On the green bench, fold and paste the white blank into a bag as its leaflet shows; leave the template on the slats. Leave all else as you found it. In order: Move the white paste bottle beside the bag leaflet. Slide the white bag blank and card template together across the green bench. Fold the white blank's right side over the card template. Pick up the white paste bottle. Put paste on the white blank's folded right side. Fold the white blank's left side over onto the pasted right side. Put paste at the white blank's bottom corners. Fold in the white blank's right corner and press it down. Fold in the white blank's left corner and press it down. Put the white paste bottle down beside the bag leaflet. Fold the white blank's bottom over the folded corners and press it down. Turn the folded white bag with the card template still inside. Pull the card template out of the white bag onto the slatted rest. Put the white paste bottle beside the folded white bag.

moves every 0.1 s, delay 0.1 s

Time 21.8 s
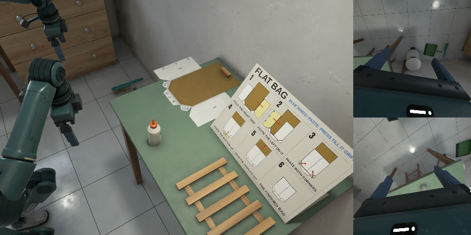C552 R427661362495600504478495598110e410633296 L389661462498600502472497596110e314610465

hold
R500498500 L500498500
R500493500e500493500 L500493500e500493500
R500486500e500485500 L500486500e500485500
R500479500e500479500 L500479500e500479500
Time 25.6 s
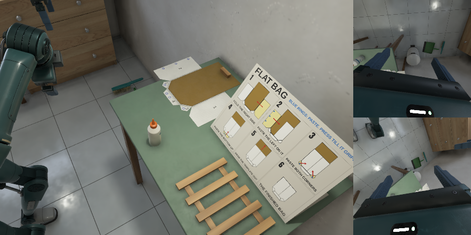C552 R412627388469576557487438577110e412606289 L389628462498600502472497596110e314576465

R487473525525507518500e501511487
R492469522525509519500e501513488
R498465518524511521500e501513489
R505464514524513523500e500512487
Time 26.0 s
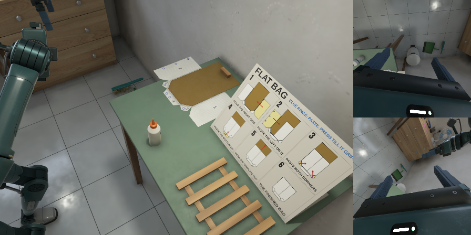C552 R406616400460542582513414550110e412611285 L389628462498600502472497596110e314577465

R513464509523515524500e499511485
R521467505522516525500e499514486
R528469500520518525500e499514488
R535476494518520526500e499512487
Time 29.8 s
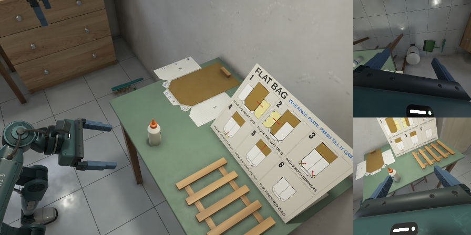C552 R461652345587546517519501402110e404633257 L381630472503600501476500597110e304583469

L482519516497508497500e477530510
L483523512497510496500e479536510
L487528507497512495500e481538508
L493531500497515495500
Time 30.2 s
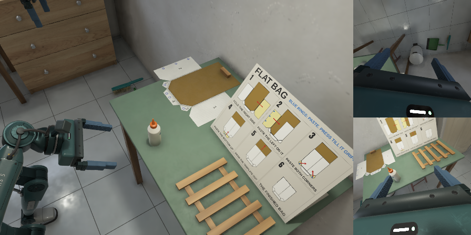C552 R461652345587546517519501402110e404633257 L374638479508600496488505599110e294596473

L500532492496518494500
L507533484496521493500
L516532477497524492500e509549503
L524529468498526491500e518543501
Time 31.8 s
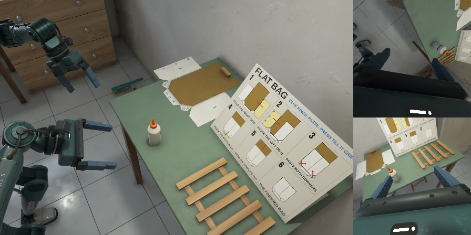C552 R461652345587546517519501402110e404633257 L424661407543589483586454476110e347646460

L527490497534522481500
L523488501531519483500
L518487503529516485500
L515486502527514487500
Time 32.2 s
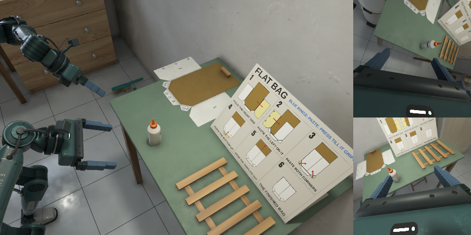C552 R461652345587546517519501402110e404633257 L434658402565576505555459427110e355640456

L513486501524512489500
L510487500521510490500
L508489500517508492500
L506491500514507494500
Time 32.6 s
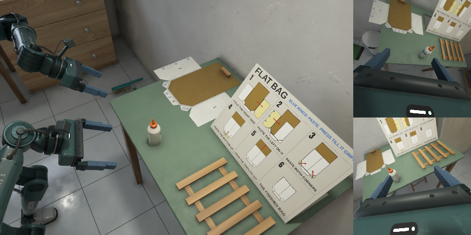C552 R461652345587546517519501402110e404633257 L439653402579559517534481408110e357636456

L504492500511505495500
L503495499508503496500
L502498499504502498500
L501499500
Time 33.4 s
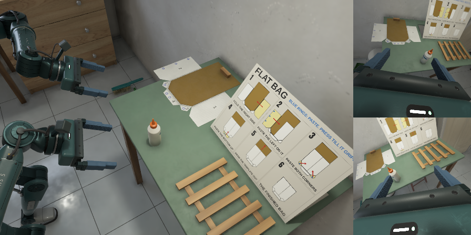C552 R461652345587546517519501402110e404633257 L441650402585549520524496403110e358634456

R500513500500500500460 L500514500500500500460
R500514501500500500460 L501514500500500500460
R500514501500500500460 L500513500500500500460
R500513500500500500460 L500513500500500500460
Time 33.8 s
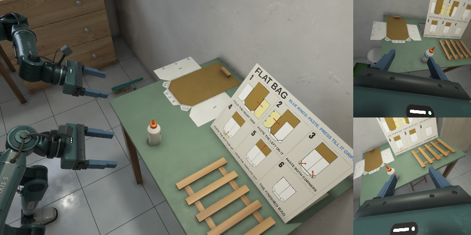C552 R461657345587546517519501402080e404635257 L441655402585549520524497403081e357636456

R500513499500500500460 L500513500500500500460
R500514499500500500460 L500513500500500500460
R500513500500500500460 L500512500500500500460
R500512501500500500460 L500512500500500500460
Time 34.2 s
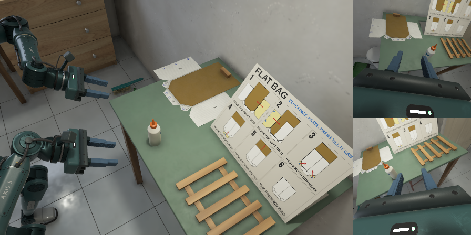C552 R461663345587546517519501402044e403638256 L441661402585549520524497403045e356639455

R500507501500500500465 L500507500500500500464
hold
hold
L500500500
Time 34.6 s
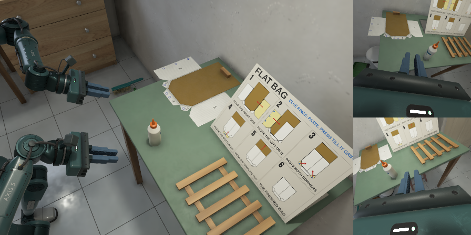C552 R461666345587546517519501402008e402639257 L441664402585549520524497403009e356640455

hold
B507498504
B518496512
L502501500 B531493521
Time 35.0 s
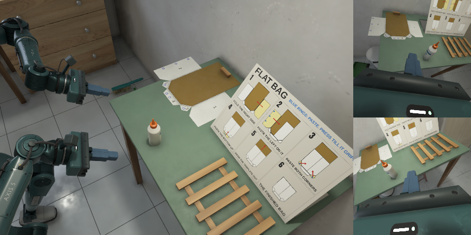C552 R461666345587546518519501402000e404639257 L441663402585549520525497403000e356640455

B543490528
R501501500 B552488534
B558487538
B562487540
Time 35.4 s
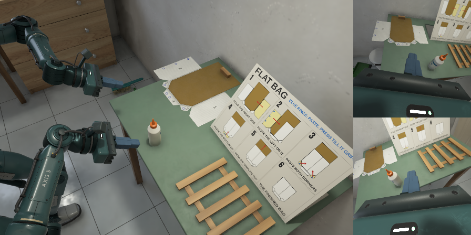C552 R478666358585546524527501404000e427639265 L454663413583549526532497405000e364640459

B563487541
B561487540
B556488537
B548489532
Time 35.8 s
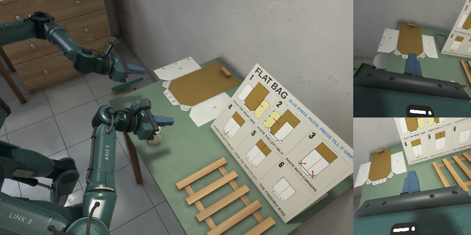C552 R502666380582547534538501408000e462639282 L471664432579549536543497410000e377640467

B538491525
B526494517
B513497509
hold
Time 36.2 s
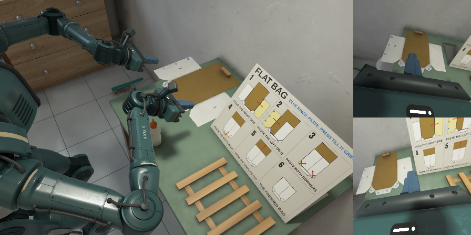C552 R516666396579547540545501411000e484639295 L482664445576549542550497414000e384640473

hold
hold
hold
hold
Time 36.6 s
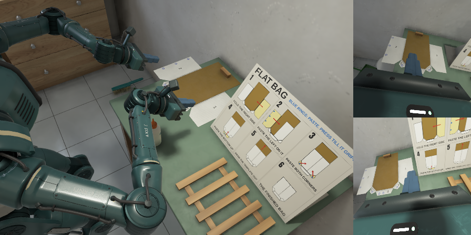C552 R516666397579546541546501411000e485639296 L481663446576549543551497414000e384640473

hold
hold
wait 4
R481500487504490497540 L506511512496502508500
R461500474507481494540 L512523523492504517500
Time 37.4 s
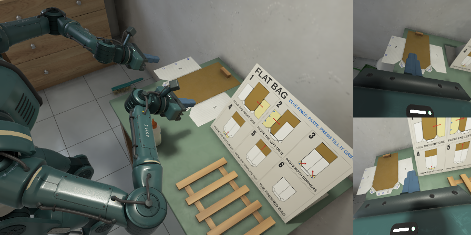C552 R517666397579546541546501411000e485639296 L482664446576549543551497414000e385640473

R451499466509477493540 L514526527490505520500
R450497467509476493540 L513526526490506520500
R450497467509476493540 L512526527490506520500
R451498467509477493540 L511527526490506520500
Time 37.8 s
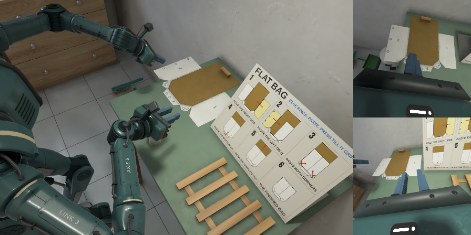C552 R495665383563531571573504432034e472636263 L488675458560575528544499410000e389636473

R456504471508479494540 L511526526490505520500
R464511478506482495532 L510524524490505518500
R475522487504487496500 L506515515493503511500
R485531493502492498500 L502506506498501504500
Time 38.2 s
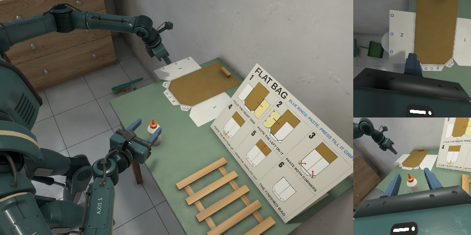C552 R479666373546519587588504453066e462630250 L492683468540591514539497408000e397635467

R493536499
R498537503
R501528505
R502516504
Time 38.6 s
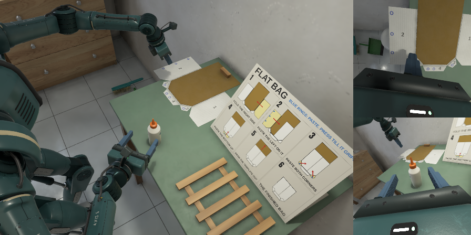C552 R475681372540517590591503459080e461637251 L493685469537592512538497407000e399634466

R501507502
hold
hold
hold
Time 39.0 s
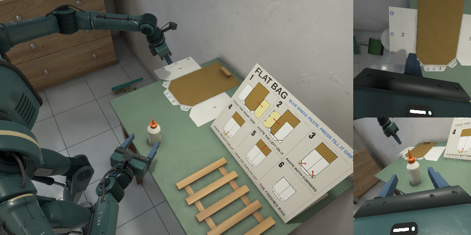C552 R475685373540517590591503459080e461640253 L493685469537592512538497407000e399634466

R505509512e507510511
R510518524e512522522
R512520530e513526527
R512519529500500500486
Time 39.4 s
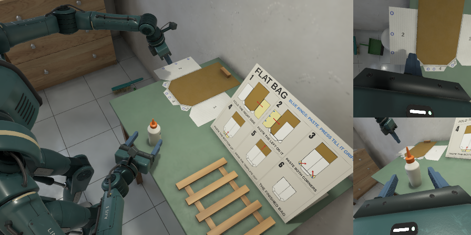C552 R478690380540517590591503459080e464644257 L493685469537592512538497408000e399634466

R511515528
R510512525
R508507520
R505503514
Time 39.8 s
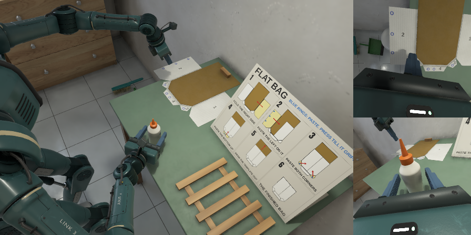C552 R483696391540516590591503459066e468654268 L493685469537592512538497408000e399635466

R502501507
hold
hold
R500500500500500500460
R500500500500500500460
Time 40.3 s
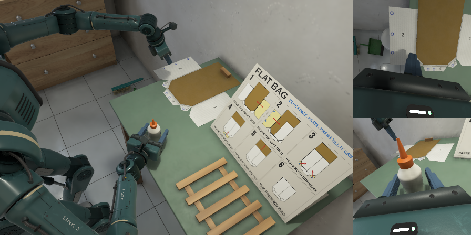C552 R484696394540517590591503459066e469655272 L493685469537592512538497408000e399635466

R500500500500500500460
R500500500500500500460
R500500500500500500460
R500500500500500500490
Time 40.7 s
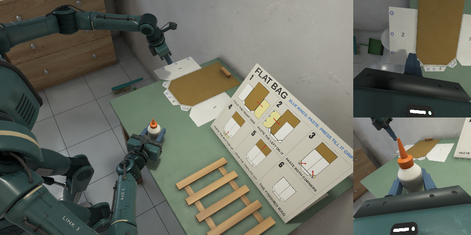C552 R484696394540517590591503459045e469655272 L493685469537592512538497408000e399635466

R500500500500500500490
R500500500500500500490
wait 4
R500483500
R503467500500501500500
R514465501500504500500
R527475502500507500500
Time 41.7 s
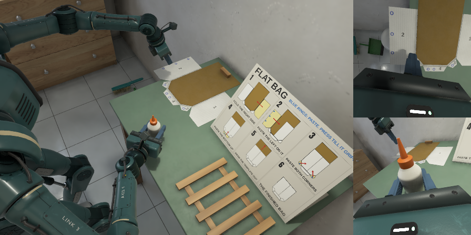C552 R484690394540517590591503459045e471652271 L493685469537592512538497408000e399635466

R543485503500512500500
R556493504500516500500
R561498505500518500500
R562500505500518500500e511501524
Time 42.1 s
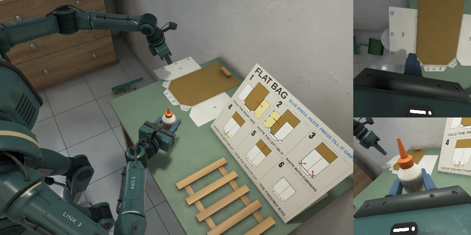C552 R502683395554517582583503445045e475648274 L493685469537592512538497408000e399635466

R560501503500517500500e510501526
R556503502500516500500e508503525
R542512501500512500500e504508522
R525521502500508500500
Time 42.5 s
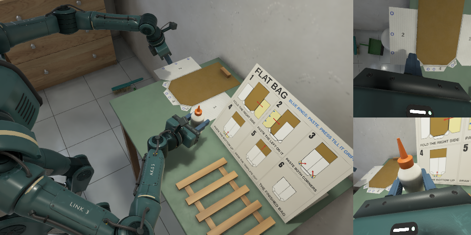C552 R528683396573517567567503426045e479649284 L493685469537592512538497408000e399634466

R511527501
R503527501
R500521500
R499512501
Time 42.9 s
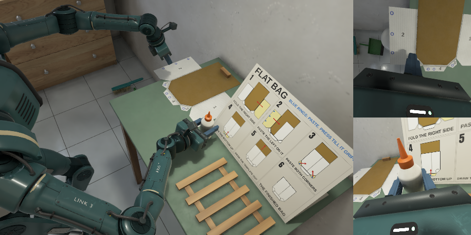C552 R535693397577517561562503421045e478655290 L493685469537592512538497408000e399635466

R499505500
hold
hold
R500500500
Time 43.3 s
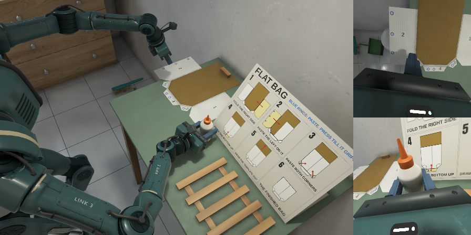C552 R535696397577517561562503421045e477657291 L493685469537592512538497408000e399635466

hold
hold
R500500500500500500530
hold
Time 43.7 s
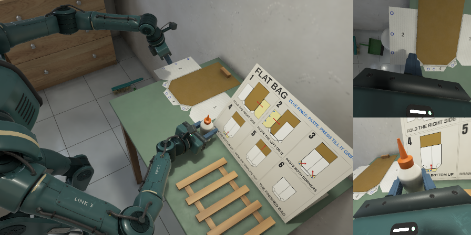C552 R535696397577517561562503421045e477656291 L493685469537592512538497408000e399635466

hold
hold
hold
hold
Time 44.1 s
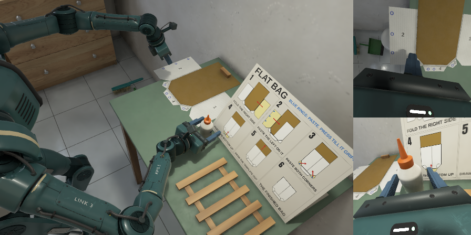C552 R535696397577517561562503421075e477656291 L493685469537592512538497408000e399635466

R493498493
R480495482
R470492475
R467490474499500500500
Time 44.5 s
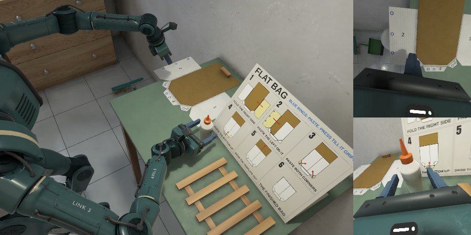C552 R529695392577517561562503421075e476656287 L493685469537592512538497408000e399635466

R468490484497500503460
R470491499494500507460
R473491516491500511460
R476492532487500515460
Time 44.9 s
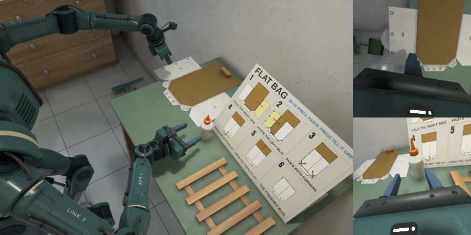C552 R516691388576526560561502421059e475652278 L493685469537592512538497408000e399635466

R483496541484500518460
R493502543482500519460
R505509541482500520464
R515514539482500520500
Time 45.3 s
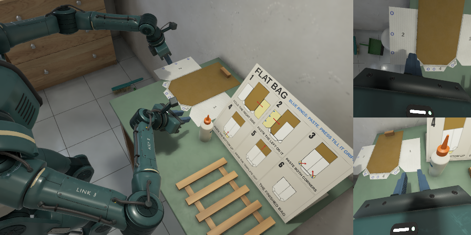C552 R512692407563561548561499421018e484645302 L493685469537592512538497408000e399635466

R520515536483500519500 L500508500
R520513532485500518500 L501521501
R519513529487500516500 L502531501
R518515524489500513500 L504530501
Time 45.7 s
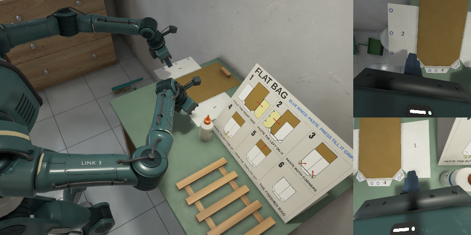C552 R520698420544584531561497421000e484639328 L493692470537592512538497408000e400638464

R516516520492500510500 L505527502
R514519514495500507500 L506523503500500500500
R512522509497500503500 L506520503
R508521504 L505515502
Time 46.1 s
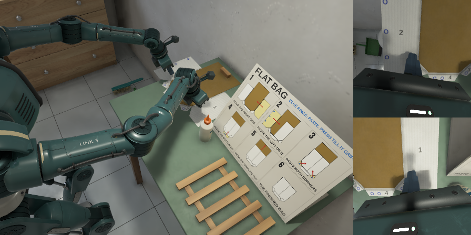C552 R525705427534591524562497422000e478639343 L495702471537592512538497408000e402641461

R504516501 L503510501
R502509499 L501505501
hold
hold
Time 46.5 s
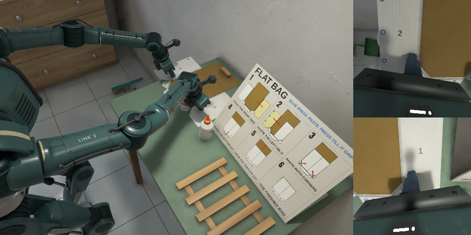C552 R526710427534591523562497422000e473641349 L497706471537592512538497408000e405643458

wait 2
R500501500 L500501500
R500504500 L500503500
R500506500 L500506500
R500508500 L500508500
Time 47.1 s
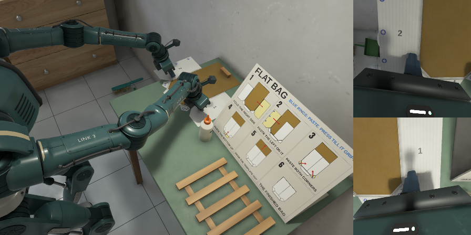C552 R526710427535591523562496422000e473641349 L497706471537592512538497408000e405643458

R500510500 L500509500
R500511500 L500510500
L500511500
L500512500
R499512500
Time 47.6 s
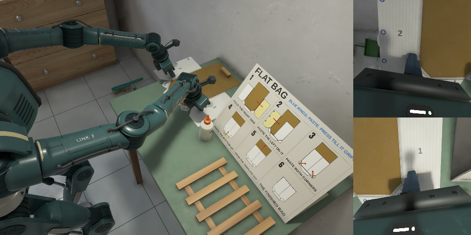C552 R526710427535591524562496422000e473641350 L497706471538592512538497408000e405644457

R498512499 L498513499
R495512497 L495513497
R491512494 L491513494
R486513492 L486513492
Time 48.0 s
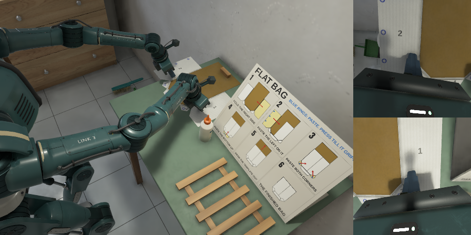C552 R526710427536590524562496422000e474642348 L496706471539591513538497408000e404644458

R484513491 L484513490
R484512491 L484513490
R484512490 L485513490
R484512490 L484513490
